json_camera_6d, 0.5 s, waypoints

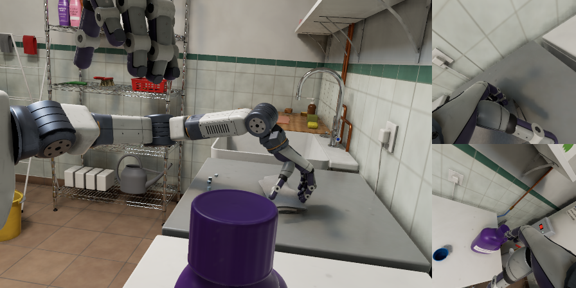R -85 -74 306, -7 97 24, 77 20 -60, 96, tips 15 -12 123, 21 106 124, 4 106 125, -13 107 122, -28 104 102. L 207 138 910, -7 97 22, -100 -6 -4, 78, tips 74 26 101, 21 -67 125, 4 -67 125, -13 -68 122, -27 -70 109. Base. Camera 1228, 7 -97 -24
{"right": {"position": [-0.085, -0.074, 0.306], "rotation": [0.632, -0.145, 0.761, 0.772, 0.204, -0.602], "gripper": 0.096, "thumb": [0.015, -0.012, 0.123], "index": [0.021, 0.106, 0.124], "middle": [0.004, 0.106, 0.125], "ring": [-0.013, 0.107, 0.122], "little": [-0.028, 0.104, 0.102]}, "left": {"position": [0.207, 0.138, 0.910], "rotation": [0.023, 0.219, -0.975, -0.997, -0.062, -0.037], "gripper": 0.078, "thumb": [0.074, 0.026, 0.101], "index": [0.021, -0.067, 0.125], "middle": [0.004, -0.067, 0.125], "ring": [-0.013, -0.068, 0.122], "little": [-0.027, -0.070, 0.109]}, "base": [0.000, 0.000, 0.000]}

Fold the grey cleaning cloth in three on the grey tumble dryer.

{"right": {"position": [-0.085, -0.074, 0.306], "rotation": [0.632, -0.145, 0.761, 0.772, 0.204, -0.602], "gripper": 0.096, "thumb": [0.015, -0.012, 0.123], "index": [0.021, 0.106, 0.124], "middle": [0.004, 0.106, 0.125], "ring": [-0.013, 0.107, 0.122], "little": [-0.028, 0.104, 0.102]}, "left": {"position": [0.196, 0.111, 0.975], "rotation": [0.027, 0.141, -0.990, -0.998, -0.059, -0.035], "gripper": 0.078, "thumb": [0.074, 0.026, 0.101], "index": [0.021, -0.067, 0.125], "middle": [0.004, -0.067, 0.125], "ring": [-0.013, -0.067, 0.121], "little": [-0.027, -0.070, 0.109]}, "base": [0.000, 0.000, 0.000]}
